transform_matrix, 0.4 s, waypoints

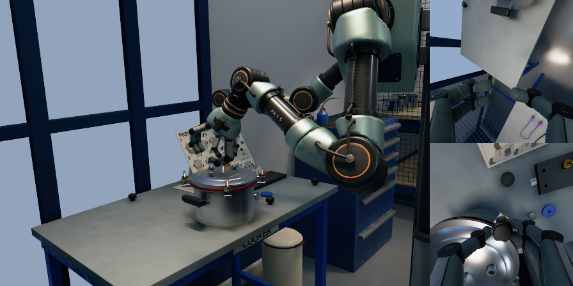R 620 -193 193, 0 0 -100, -49 -87 0, 27, tips 0 -22 145, 12 22 147, -12 22 146. L 438 282 319, 58 0 -81, -81 0 -58, 25, tips 0 22 130, 12 -20 131, -12 -20 130. Base. Camera -56 1112 556, 47 -86 -20, -88 -48 -4
right matrix: 0.869 -0.495 -0.004 0.620 -0.495 -0.869 0.002 -0.193 -0.005 0.000 -1.000 0.193; gripper: 0.027; thumb: 0.000 -0.022 0.145; index: 0.012 0.022 0.147; middle: -0.012 0.022 0.146
left matrix: -0.003 -0.814 0.581 0.438 -1.000 0.001 -0.003 0.282 0.002 -0.581 -0.814 0.319; gripper: 0.025; thumb: 0.000 0.022 0.130; index: 0.012 -0.020 0.131; middle: -0.012 -0.020 0.130
base: 0.000 0.000 0.000

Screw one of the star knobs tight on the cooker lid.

right matrix: 0.297 -0.955 -0.004 0.622 -0.955 -0.297 0.000 -0.195 -0.001 0.003 -1.000 0.193; gripper: 0.013; thumb: 0.000 -0.012 0.142; index: 0.012 0.014 0.144; middle: -0.012 0.016 0.145
left matrix: 0.006 -0.817 0.576 0.437 -1.000 -0.011 -0.005 0.282 0.010 -0.576 -0.817 0.319; index: 0.012 -0.021 0.130
